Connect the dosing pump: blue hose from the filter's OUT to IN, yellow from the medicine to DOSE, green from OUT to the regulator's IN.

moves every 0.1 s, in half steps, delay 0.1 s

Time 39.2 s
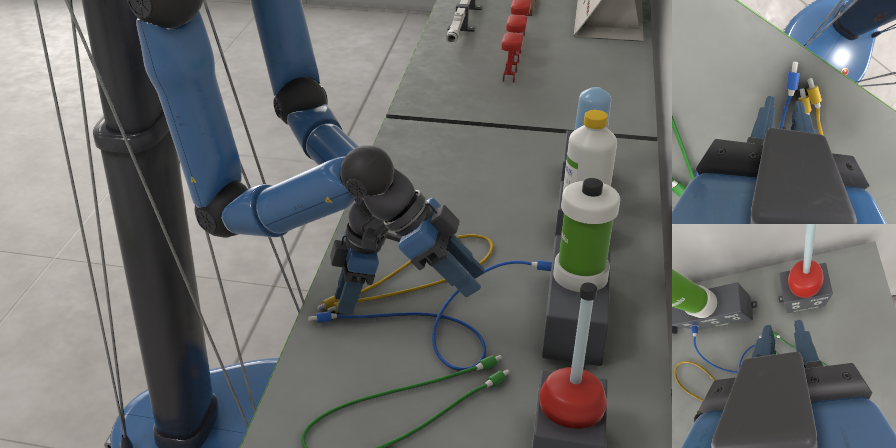C534 R545717525566573483475500403030e449713575 L496768579473596497490500599028e478705653

L504490500
hold
hold
hold
L508510503501502493500
L514522507501504484500
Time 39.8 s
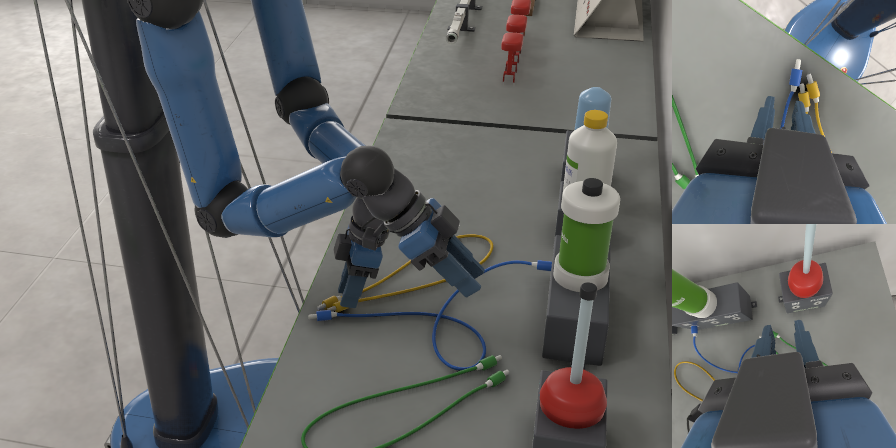C534 R545718525566573483475500403030e449713575 L497766579472596497490500599028e478705652

L516528510501506479500
L518530509501506479500
L512536507501504484500
L506540504499502489500
L503534501
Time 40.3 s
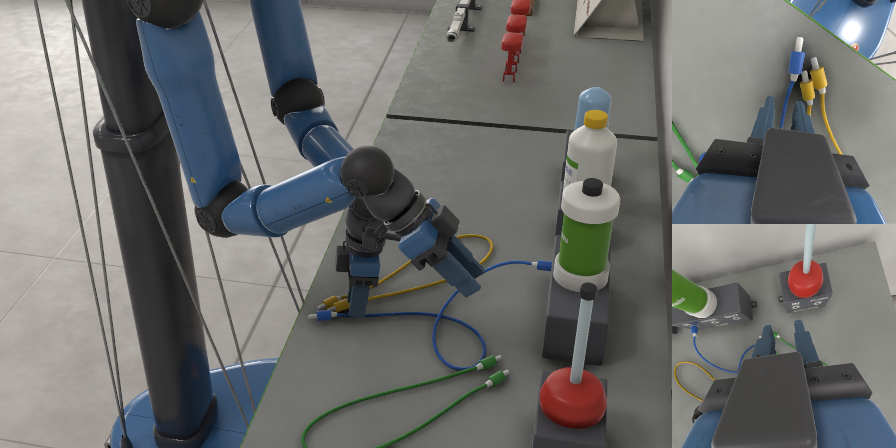C534 R545718525566573483475500403030e449713575 L501774581488599500494500600028e476706654

L500522500501500497500
L500510500
hold
hold
L500502500500500500472
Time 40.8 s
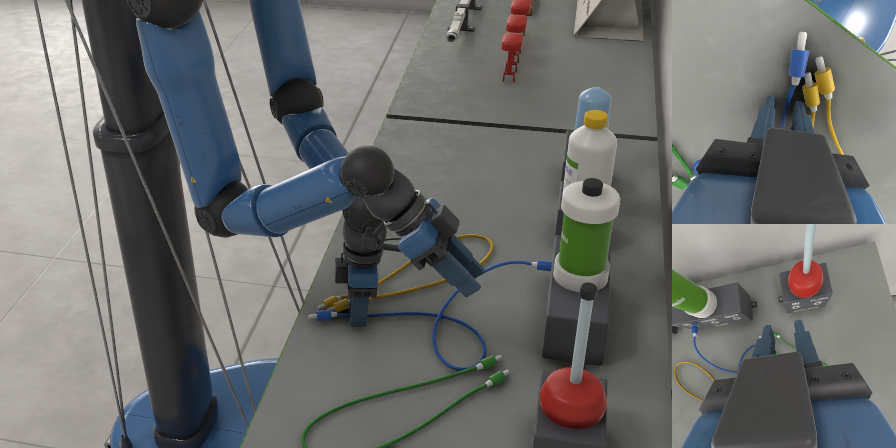C534 R545717525566573483475500403030e449713575 L501779581491600500495500600028e476706654

hold
hold
hold
hold
hold
hold
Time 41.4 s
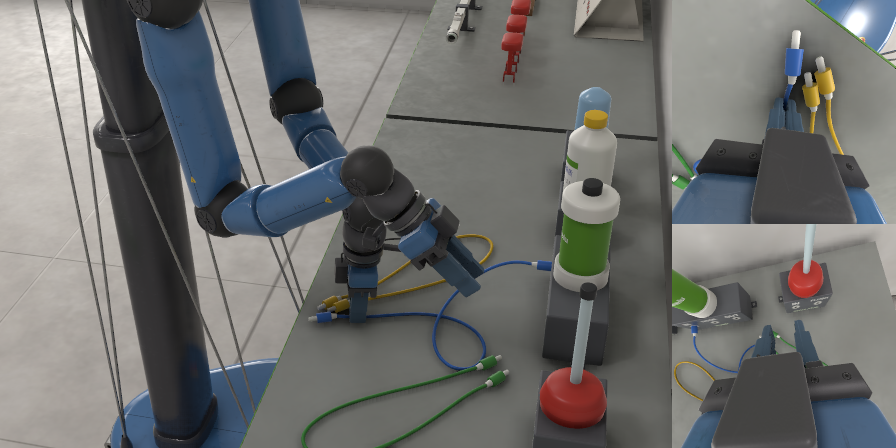C534 R545718525566573483475500403030e449713575 L501779581491600500495500600005e476706654

hold
L505488491
L511476481
L519480466
L524494457
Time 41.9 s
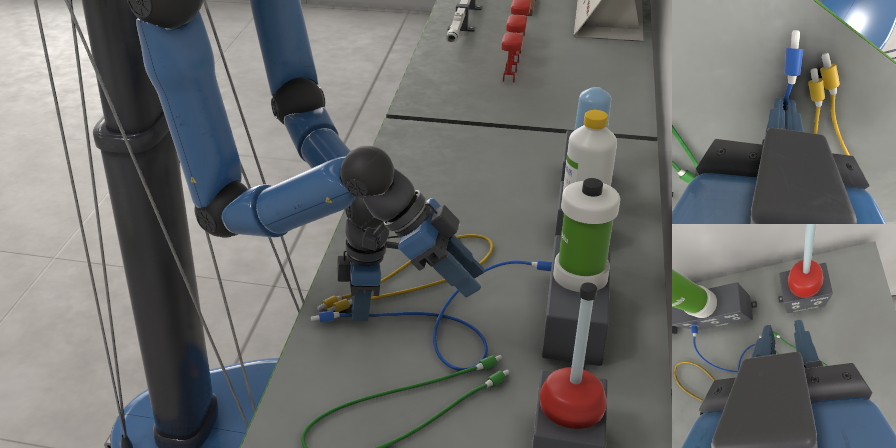C534 R545718525566573483475500403030e449713575 L504776577491600500495500600005e478704649

L523508460
L516516473
L508512485
L503504496498500501523
hold
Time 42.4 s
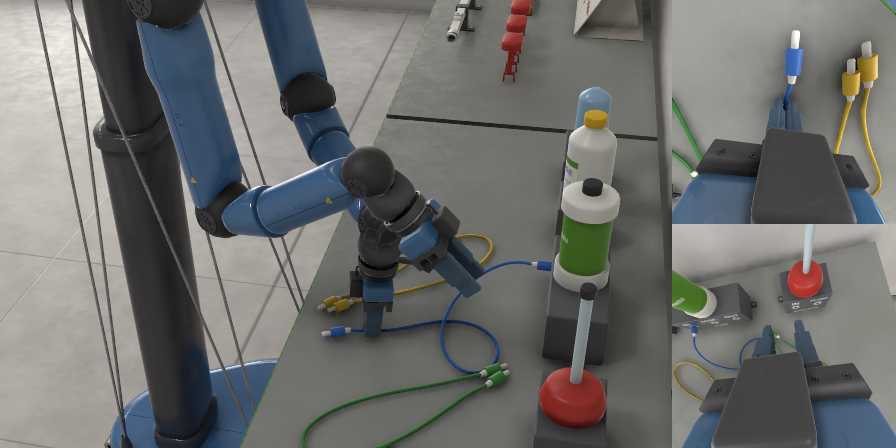C534 R545718525566573483475500403030e449713575 L508779570491600500495499600005e482698641

hold
L499500498
hold
L500500500
L498496501
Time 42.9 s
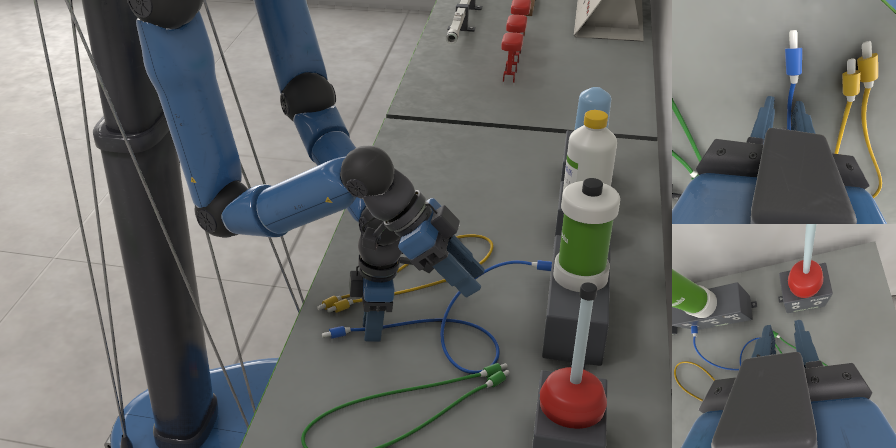C534 R545718525566573483475500403030e449713575 L507779570490600500495500600028e482698641

L498476501
L494456501501498502500
L478454504499494512500
L460462504499492521500
L458472505500490522500
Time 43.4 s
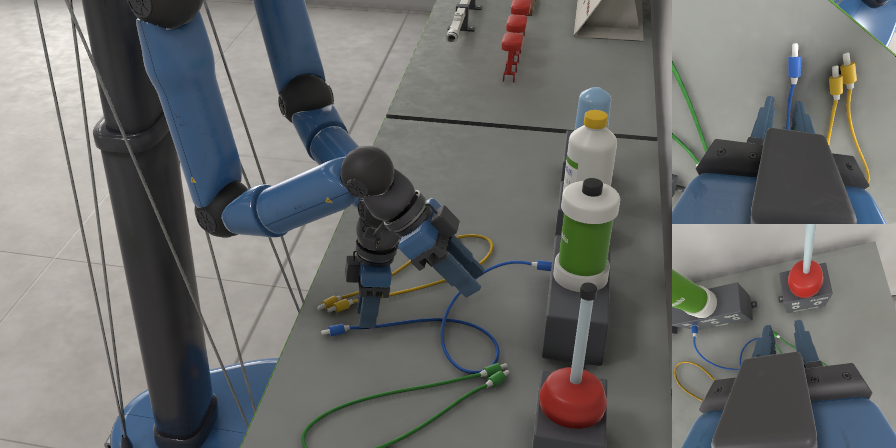C534 R545718525566573483475500403030e449713575 L504770571485599499492500600028e481700644

L461480503499490521500
L475488503498494514500
L487494502
hold
hold
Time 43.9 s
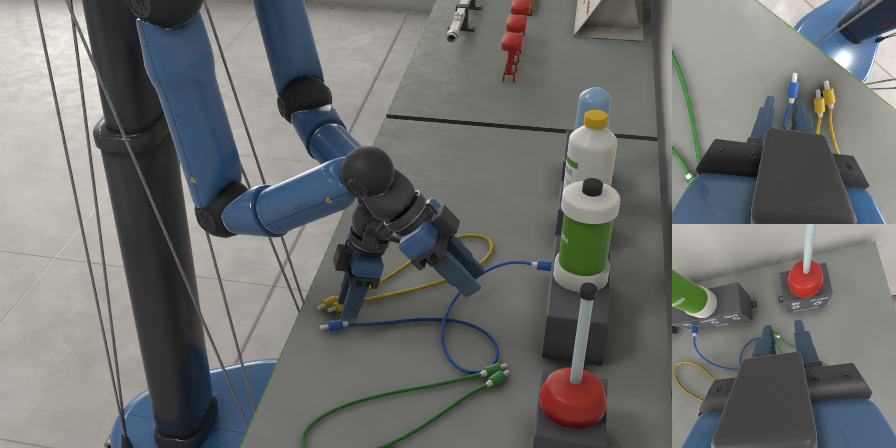C534 R545718525566573483475500403030e449713575 L497766571473596496486500599028e480702646

hold
hold
hold
hold
hold
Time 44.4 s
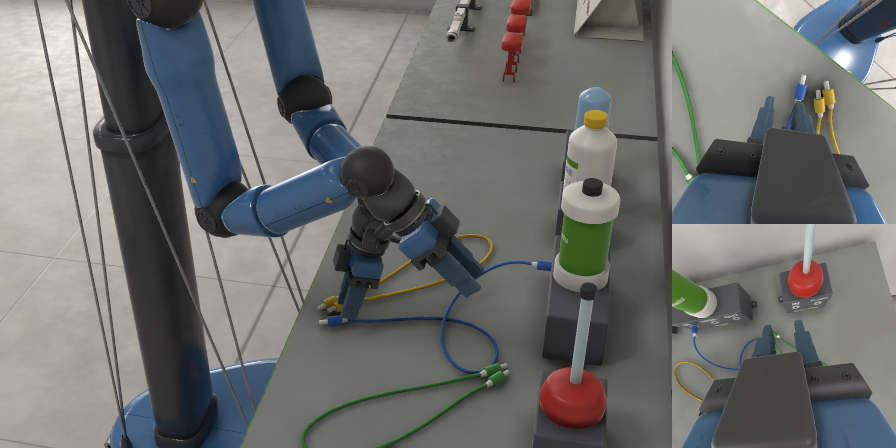C534 R545718525566573483475500403030e449713575 L497766571473596496486500599028e480702646

hold
hold
hold
hold
L496500524
L493500545500502500500
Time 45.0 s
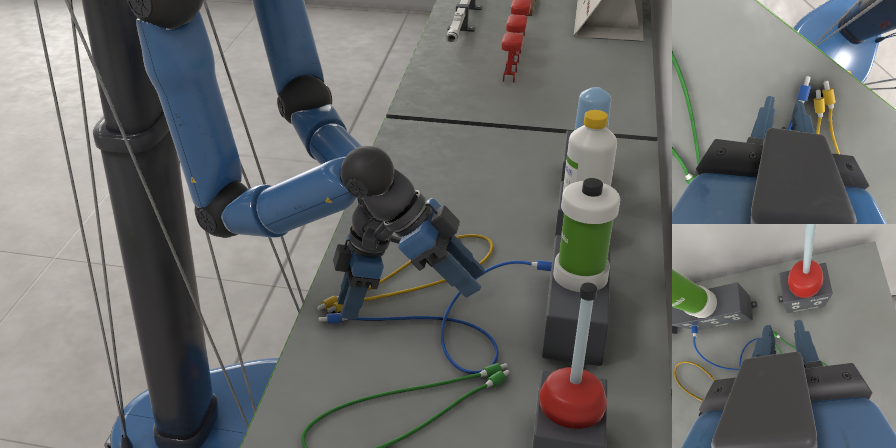C534 R545718525566573483475500403030e449713575 L497766571473596496486500599028e480702646

L493500541
L497498521
L499500507
L501500502502502499500
L500500500
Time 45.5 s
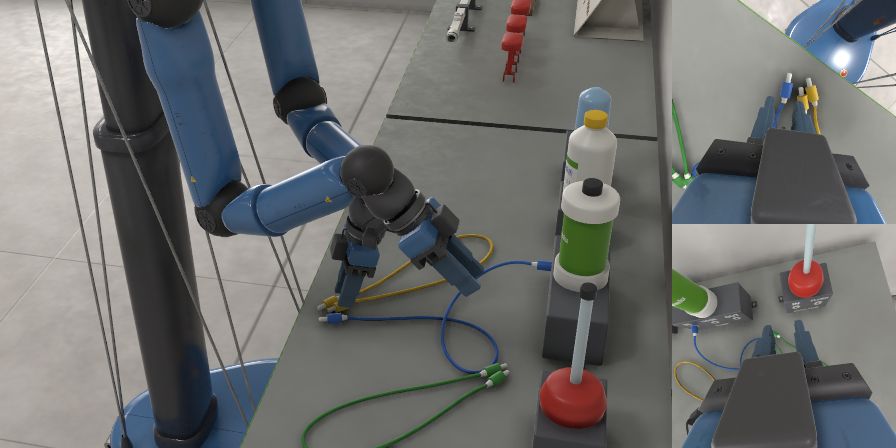C534 R545717526566573483475500403030e449713575 L495766579473596496487500599028e478706653

L499500498500500500500
L498504501
L489520501500502500500
L482540500
L484548499499502503500
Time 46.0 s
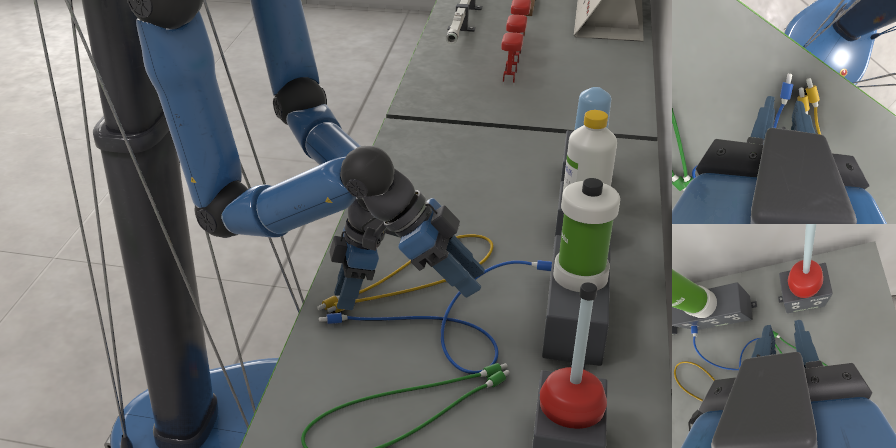C534 R545718525566573483475500403030e449713575 L495768579473596497488500599028e477706653

L488546499
L495534498
L496520502
hold
hold
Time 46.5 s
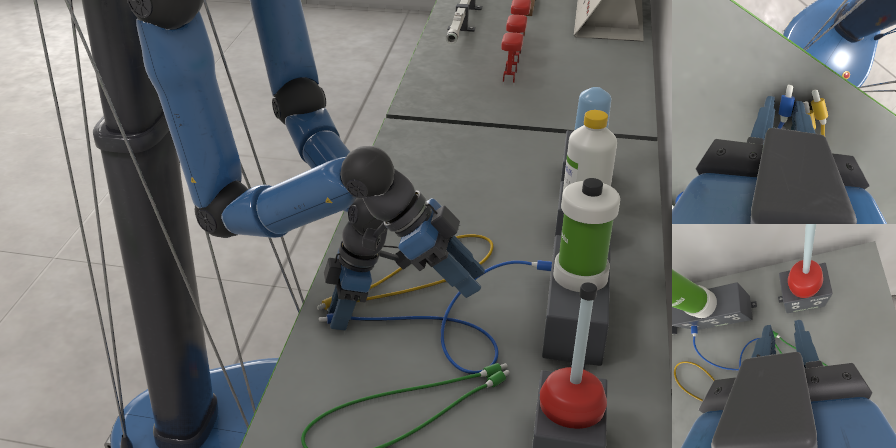C534 R545718525566573483475500403030e449713575 L492778579472596497489500599027e477705652

hold
L499504503500502500472
hold
hold
hold
